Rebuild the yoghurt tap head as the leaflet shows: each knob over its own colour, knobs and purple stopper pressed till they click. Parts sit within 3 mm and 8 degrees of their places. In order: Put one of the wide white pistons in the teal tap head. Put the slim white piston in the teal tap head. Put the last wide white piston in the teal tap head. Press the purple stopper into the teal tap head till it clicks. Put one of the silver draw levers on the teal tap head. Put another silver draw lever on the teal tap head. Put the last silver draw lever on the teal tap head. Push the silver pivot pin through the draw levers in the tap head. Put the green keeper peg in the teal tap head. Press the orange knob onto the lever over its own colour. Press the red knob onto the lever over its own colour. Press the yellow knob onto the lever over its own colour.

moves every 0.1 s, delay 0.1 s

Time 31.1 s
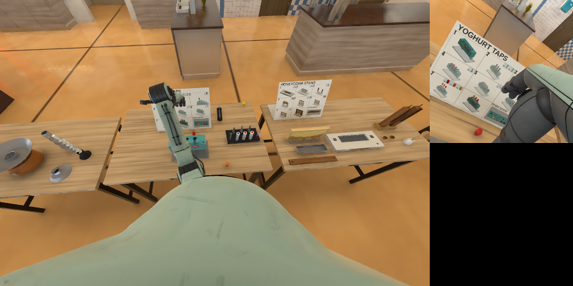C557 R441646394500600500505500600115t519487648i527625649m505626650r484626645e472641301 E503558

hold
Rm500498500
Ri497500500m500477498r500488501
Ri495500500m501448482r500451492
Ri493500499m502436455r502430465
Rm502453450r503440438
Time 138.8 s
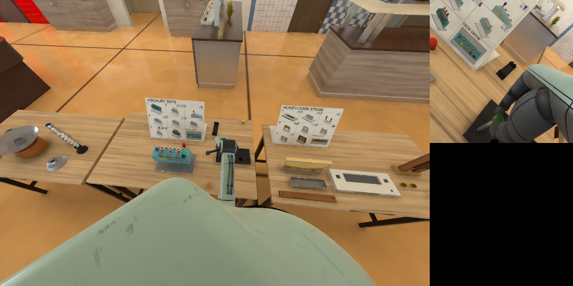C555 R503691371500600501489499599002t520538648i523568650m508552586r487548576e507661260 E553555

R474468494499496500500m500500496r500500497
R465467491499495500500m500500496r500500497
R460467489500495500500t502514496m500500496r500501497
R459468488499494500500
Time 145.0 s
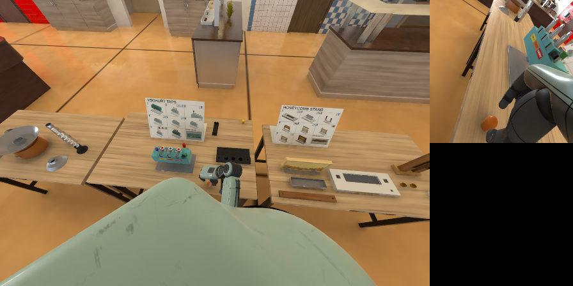C555 R487710325500600500408500540025t520525649i520587650m508552589r487549580e506663234 E553555

R501517500i500496500
R501511500t500504500i500496500
R500505500t499503500i500496500
Rt499503500i500496500
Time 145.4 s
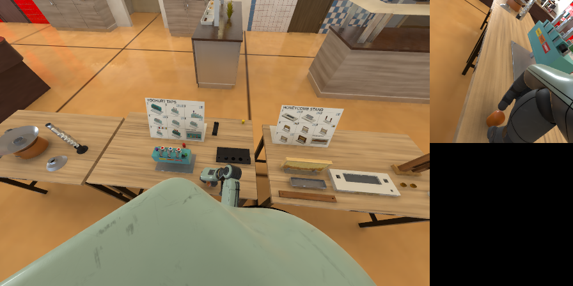C555 R487715325500600500408500540017t520531649i520582650m508552589r487549580e506663233 E553555

Rt499504500i500496500
R500500500t500504500i500496500
Rt500504500i500496500
Rt500504500i500496500
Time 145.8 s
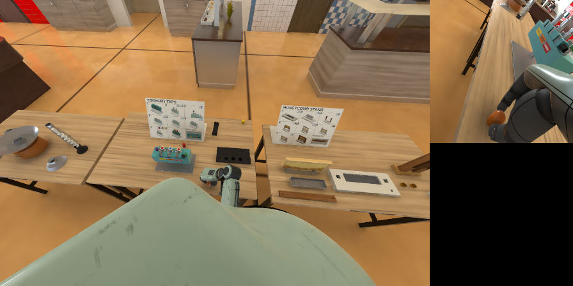C555 R487715325500600500408500540011t519535649i521577650m508552589r487549580e506663233 E553555

Rt500501500i500499500
R500498500t501505498i501494498m500500499r500500499
R498489501500501500500t501512496i502488496m500500496r500500496
R495478503t502517495i503483495
R487469507500502500500m500500496r500500496
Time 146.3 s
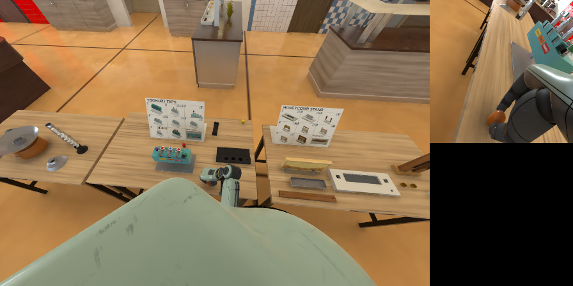C555 R486712326500600500409500541008t520536648i521575649m508553587r487549577e506663233 E553555

R479464511500503500500m500500496r500500497
R473461513500504500500m500500496r500500497
R470461514500504501500m500500496r500501497
R469462515500504501500
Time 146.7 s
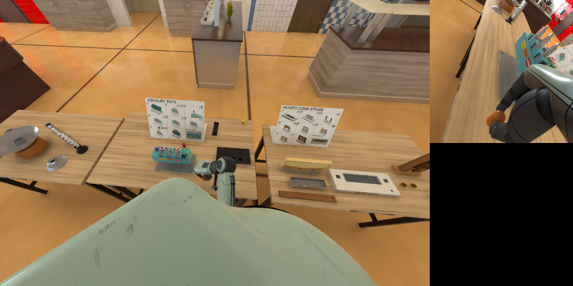C555 R476695331501600500411500545008t520537648i521575650m508553582r487549573e507663240 E553555

R468463515500504501500m500500496r500501497
R467463515500504501500
R467464516500504501500m500500497r500501497
R466465517500504501500m500501498
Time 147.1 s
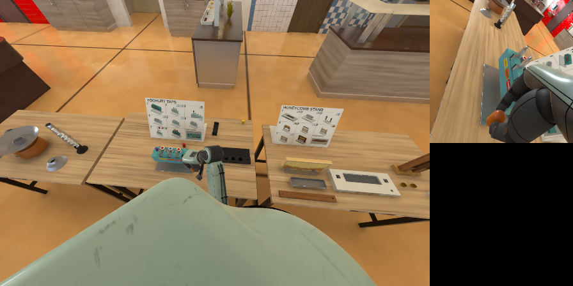C555 R462679337500600500414500551008t520537648i521575650m509553578r487550570e504662254 E553555

R465466517500504500500
R464468519500504500500m500501499r500501499
R464470521500504501500
R464475523500504501500
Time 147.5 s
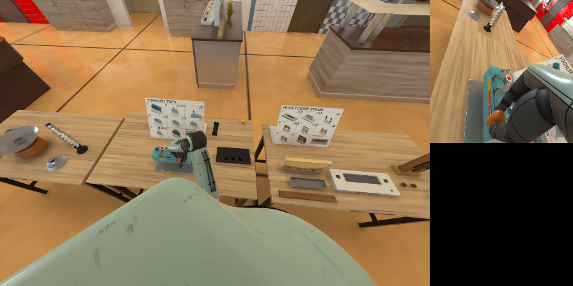C555 R446664346501600500417500556008t520537648i521575650m509554576r487551568e495658270 E553555

R465481524500504501500
R470489524501504501500
R476497522501503501500
R485504516501502500500
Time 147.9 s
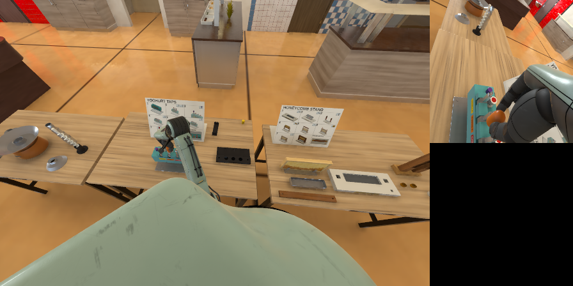C555 R432657356500600500421500561008t520537648i521575650m509554576r487551568e487652281 E553555

R493509509
R498507504
hold
hold
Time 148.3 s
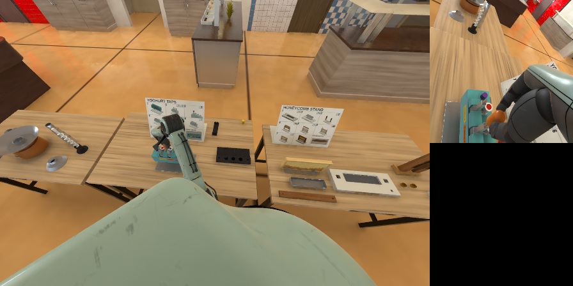C555 R428659360500600500422500562008t520537648i521575650m509554576r487552568e486651282 E553555

hold
R501505499501500501500
R502509499
R502511499
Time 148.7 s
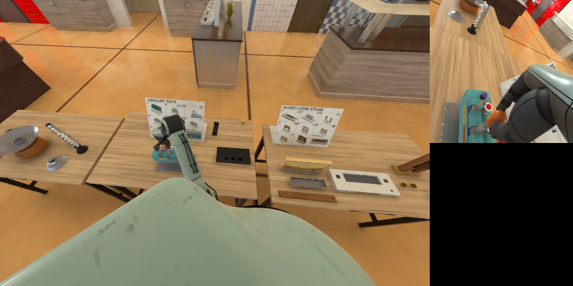C555 R429661360499600501422499562008t520537648i521575650m509554576r487552568e487652280 E553555

R501511499
R500510500
R500507500
R500504500
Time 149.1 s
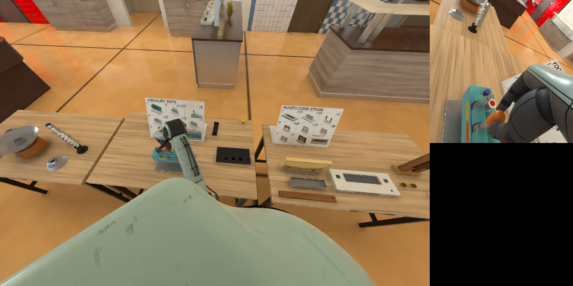C555 R429665360499600501422499562008t520537648i521575650m509554576r487552568e488653278 E553555

hold
R500500500
R500497500
R500496500
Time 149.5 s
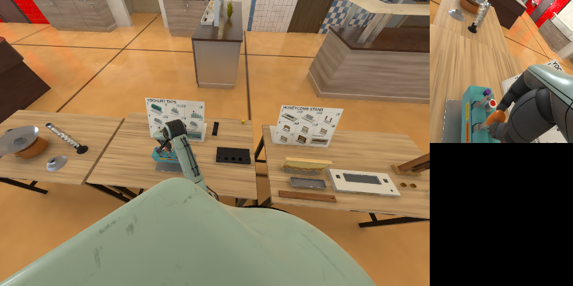C555 R429665360499600501422499562008t520537648i521575650m509554576r487552568e488653278 E553555

hold
hold
hold
R500500500t501508498i501492498
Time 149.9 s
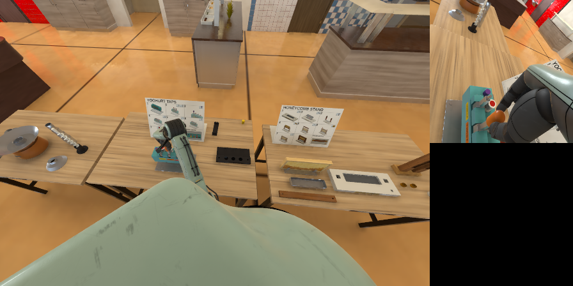C555 R429665359499600501422499562009t520537648i521575650m509554576r487552568e488653278 E553555

R500501500t500499500i500499500
R500501499i500501500
R501499500
R502492502500499500500t500500499i500501500
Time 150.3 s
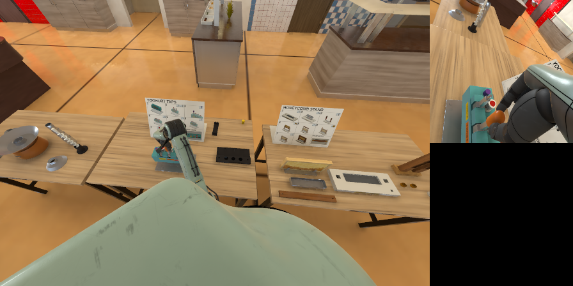C555 R429665360499600501422499562011t520535648i521576650m509554576r487552568e488653278 E553555

R503485507500498500500t500499500i500501500
R508488518500494500500t500495500i499505500m500500501r500500501
R513498529499490500500t500491501i499509500m500499506r500498505
R514512537499489500500t500491501i499509500m500498509r500499506
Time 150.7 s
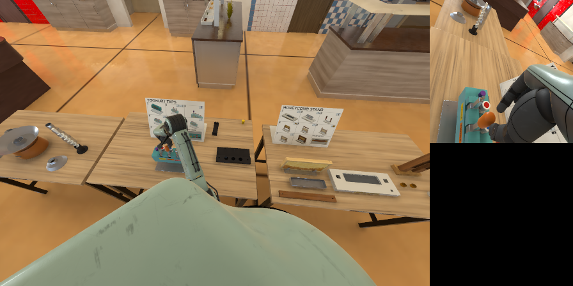C555 R431661365499600501418499557016t520532648i521580650m509554577r487551568e488649287 E553555

R512525540500490500500i499506500m500498509r500499506
R510534538500492500500t500497500m499500507r500499506
R508538534500495500500r500498505
R506540531501497500500r500499504
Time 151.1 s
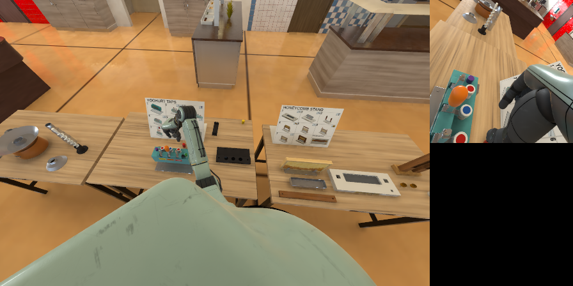C555 R436673382500600499410500544026t519525649i520588650m508552587r487549577e489643297 E553555

R505541528501497500500m500500502
R504542524
R503541521502499500500
R502538516
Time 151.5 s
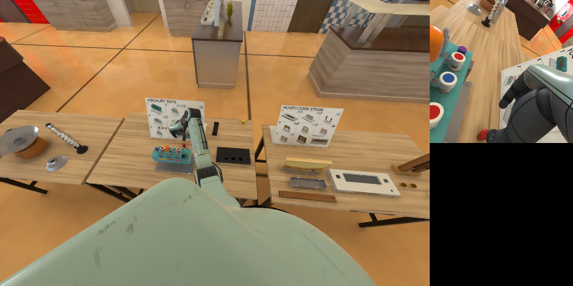C555 R438691394500600498409501541026t519525649i520588650m508552589r487549579e490637305 E553555

R502536511
R501531506
R500523503
R500514500
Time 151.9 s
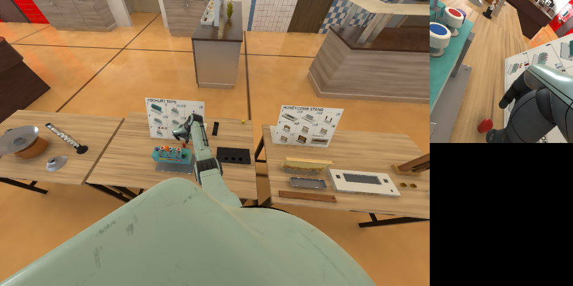C555 R439705399500600499409500540026t519525649i520588650m508552589r487549579e489632310 E553555

R500505500
hold
hold
R500510499t500502500i500497500
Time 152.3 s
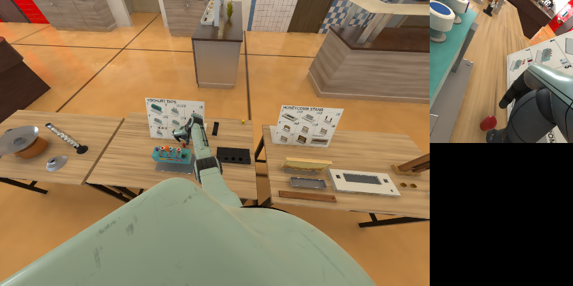C555 R439708399500600500409500541026t519525649i520588650m508552589r487549579e489632310 E553555

R500519499500499500500t500505500i500494500
R500517499
R500511500t500504500i501494500
Rt500504500i501494500
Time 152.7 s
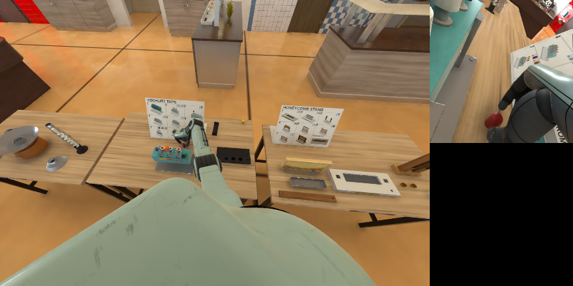C555 R439714398500600500408500540019t520529649i520583650m508552589r487549579e489629312 E553555

R500501500t500504500i501494500
Rt500504500i500494500
Rt500504500i500494500
Rt499504500i500494500
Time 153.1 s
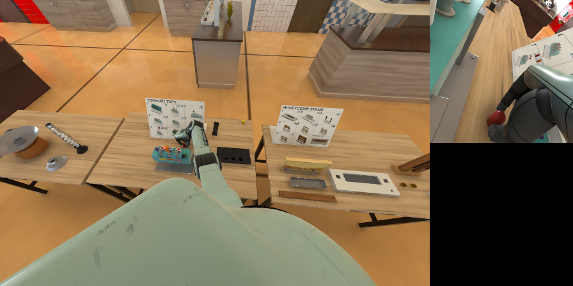C555 R439715399500600500408500540012t520533649i521576650m508552590r487549579e488629313 E553555

Rt500501500i500498500
Rt500507498i501492497m500500499r500500499
R500498499t501514496i502486495m500500496r500500496
R500488499t502518495i503482494
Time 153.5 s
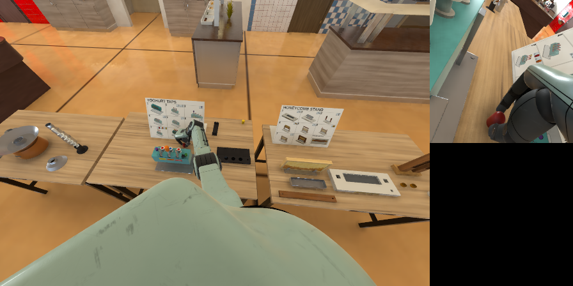C555 R439715399500600500408500540009t519534649i521573650m508552589r487549579e489630312 E553555

R500477499t502518495m500500496r500500496
R501470496t502518495m500500496r500500497
R501468492m500500496r500500497
R501467489499501500500m500500496r500501497
